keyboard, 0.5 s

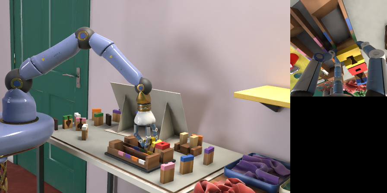R 31 494 1389, 10 99 -2, 98 -10 -19, 36, tips 0 -11 149, 49 29 148, -9 2 147. Base. Camera 574, 1 20 98, 100 -6 0

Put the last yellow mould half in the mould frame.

> d11 s9 e1 j2 x16 thumb 0 4 -3 middle 3 2 -1
